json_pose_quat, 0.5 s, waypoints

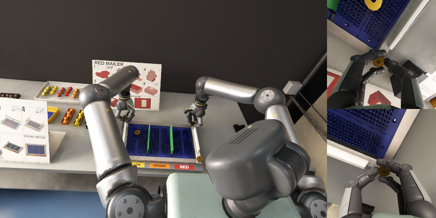R 621 -65 43, -8 -1 -100, 89 45 -7, 22, tips 0 -14 143, 23 -2 140, 0 25 148, -23 -2 140. L 629 335 42, -10 0 -100, -51 86 5, 21, tips 0 13 143, 23 1 140, 0 -26 148, -23 2 139. Base. Camera -82 214 806, 73 -9 -68, -2 -99 11
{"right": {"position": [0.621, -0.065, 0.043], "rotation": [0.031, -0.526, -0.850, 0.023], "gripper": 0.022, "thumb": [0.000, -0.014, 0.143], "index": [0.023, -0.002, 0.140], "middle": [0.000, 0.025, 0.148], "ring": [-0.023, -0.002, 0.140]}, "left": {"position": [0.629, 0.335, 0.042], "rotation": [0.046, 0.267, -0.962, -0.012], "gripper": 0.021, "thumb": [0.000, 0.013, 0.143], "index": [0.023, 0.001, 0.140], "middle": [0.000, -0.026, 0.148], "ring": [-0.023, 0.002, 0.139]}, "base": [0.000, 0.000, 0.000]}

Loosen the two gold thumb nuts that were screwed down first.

{"right": {"position": [0.626, -0.067, 0.043], "rotation": [0.040, -0.060, -0.997, 0.004], "gripper": 0.007, "thumb": [0.000, 0.006, 0.132], "index": [0.023, 0.000, 0.141], "middle": [0.000, -0.006, 0.136], "ring": [-0.023, -0.001, 0.141]}, "left": {"position": [0.629, 0.329, 0.042], "rotation": [0.031, 0.724, -0.688, -0.036], "gripper": 0.006, "thumb": [0.000, -0.008, 0.131], "index": [0.023, -0.002, 0.141], "middle": [0.000, 0.004, 0.137], "ring": [-0.023, -0.001, 0.141]}, "base": [0.000, 0.000, -0.001]}
